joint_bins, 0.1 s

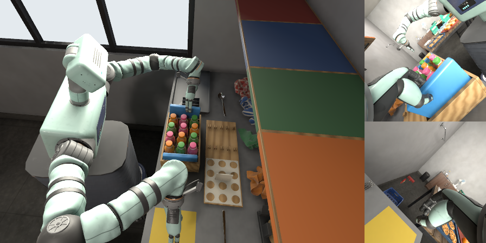R joints 150 93 -136 120 -150 135 -90, 441 -443 941, -2 -13 -99, -14 -98 14, 11, tips 13 27 105, 18 51 105, 3 52 105. L joints 76 55 -37 94 143 -94 -18, 526 104 920, -6 -18 -98, 14 97 -19, 14, tips 10 -30 103, 17 -57 105, 3 -57 106. Torso joints 130. Base. Camera 449 -569 1645, 5 63 -77, 100 -6 1

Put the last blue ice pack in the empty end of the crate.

128 128 128 128 128 128 128 34 128 128 128 128 128 128 128 128 128 126 128 129 131 125 130 126 0 128 128 128 128 128 128 128 128 128 128 128 128 128
